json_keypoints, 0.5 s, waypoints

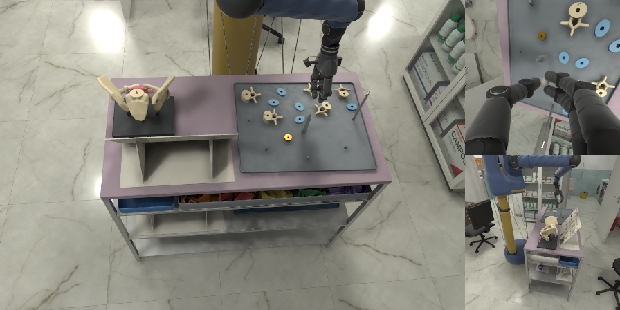R 607 -316 1065, 24 -17 -96, -78 56 -29, 5, tips 0 -15 176, 15 13 178, -15 13 178. Base. Camera 1012 -1222 2159, -34 38 -86, 67 74 6
{"arm": {"points": [577.7, -296.1, 1179.8, 616.8, -323.2, 1068.8, 597.1, -309.1, 1061.4], "thumb": [0.0, -14.7, 176.1], "index": [15.2, 12.9, 178.4], "middle": [-15.2, 13.3, 177.8]}, "base": [0.0, 0.0, 0.000]}

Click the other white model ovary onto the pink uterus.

{"arm": {"points": [478.9, -446.0, 1197.9, 511.1, -469.0, 1084.2, 496.5, -456.3, 1079.3], "thumb": [0.0, -11.2, 174.6], "index": [15.2, 9.1, 176.7], "middle": [-15.2, 9.3, 175.8]}, "base": [0.0, 0.0, -0.001]}
